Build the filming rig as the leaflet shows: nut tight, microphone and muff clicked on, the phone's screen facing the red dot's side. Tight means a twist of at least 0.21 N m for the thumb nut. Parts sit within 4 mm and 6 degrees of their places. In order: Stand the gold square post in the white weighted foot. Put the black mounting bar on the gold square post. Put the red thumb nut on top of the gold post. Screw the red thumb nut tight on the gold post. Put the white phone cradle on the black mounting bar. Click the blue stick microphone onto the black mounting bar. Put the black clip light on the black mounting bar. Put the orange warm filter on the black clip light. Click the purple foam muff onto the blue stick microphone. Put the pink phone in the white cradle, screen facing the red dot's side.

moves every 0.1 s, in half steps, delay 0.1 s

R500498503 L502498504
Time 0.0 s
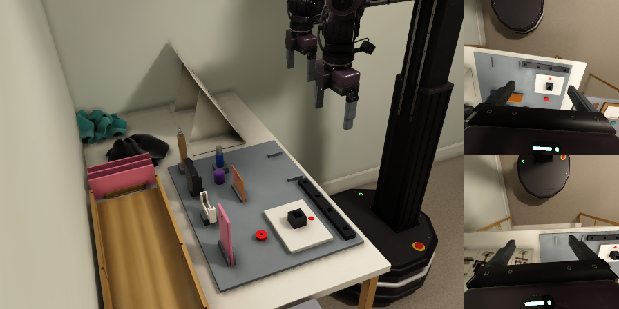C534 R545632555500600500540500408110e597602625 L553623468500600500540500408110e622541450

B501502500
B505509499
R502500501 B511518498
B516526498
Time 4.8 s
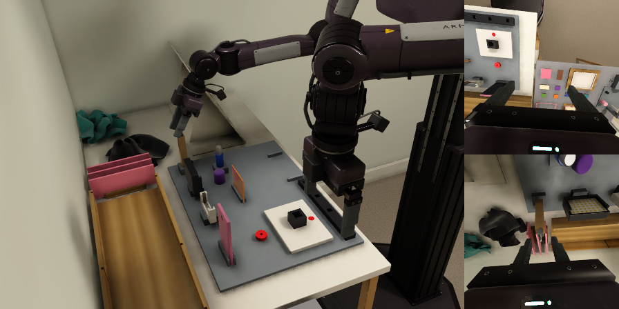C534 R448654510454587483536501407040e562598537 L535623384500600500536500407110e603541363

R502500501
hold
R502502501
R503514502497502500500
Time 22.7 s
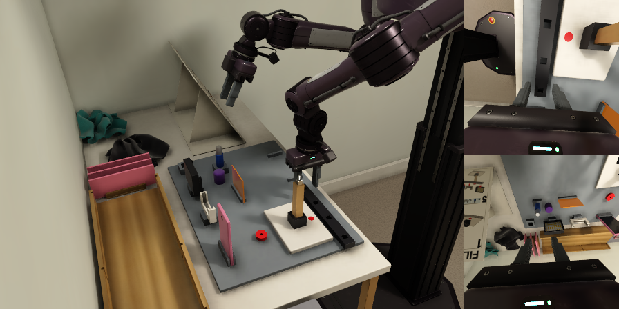C534 R487630509460591485535500406040e596601536 L541683475500600499407500464044e562566421

L503522502
L506522502
L504518498
L504512498e510514503
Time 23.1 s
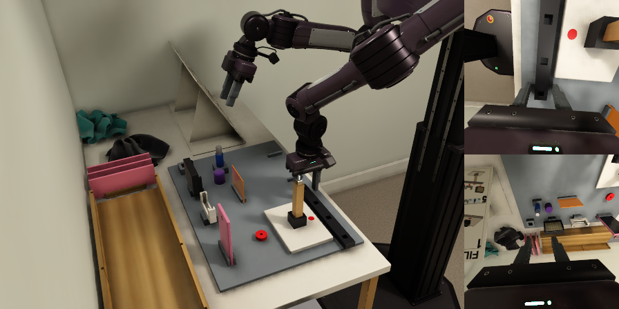C534 R487630509460591485535500406040e596601536 L541687475500600500406500465044e564569423

L503506500e507512500
hold
hold
L501498498500500500460
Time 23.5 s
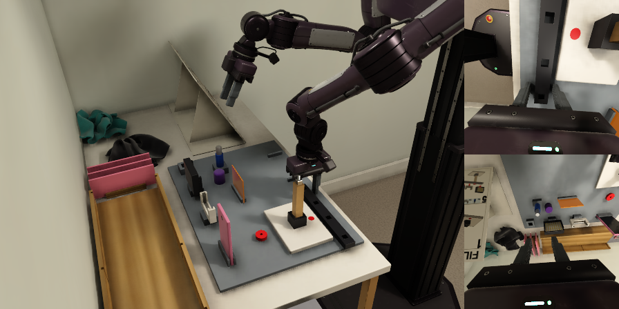C534 R487631509460591485535500406040e596602536 L541689475500600500406500465044e565571424

L503498500500500500460
L503498500500500500460
hold
L503498500500500500460
hold
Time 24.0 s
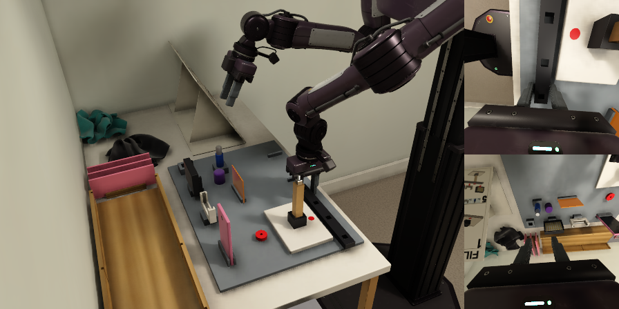C534 R487630509460591485535500406040e596602536 L541689475500600500406500465028e565571424

hold
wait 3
L501482498
L501460498
L500436497
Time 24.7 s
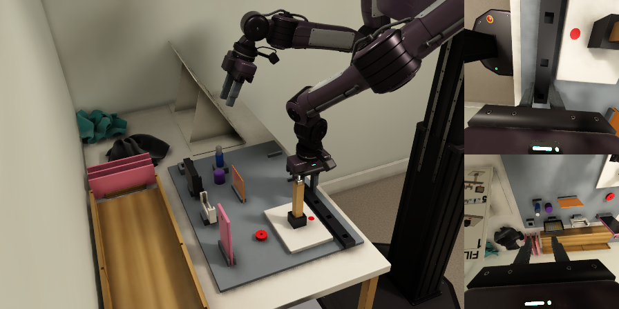C534 R487630509460591485535500406040e596602536 L541688476500600500406500465028e565570423

L498416496
L494402495
L486398495e480446473
L478400493e480444480
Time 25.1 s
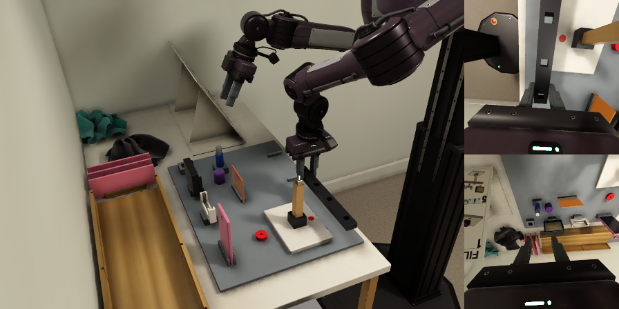C534 R487630509460591485535500406040e596602536 L540670475500600500406500465028e561562415

L468402494e481444486
L451408489
L436420486
L435450484
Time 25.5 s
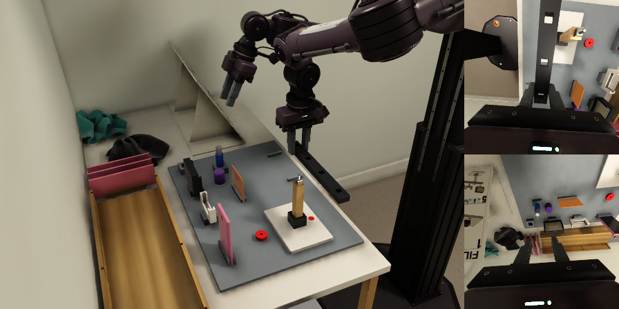C534 R487630509460591485535500406040e596601536 L532649473500600500406500465028e557550411

L445482487
L468502494
L488510499
L501510498
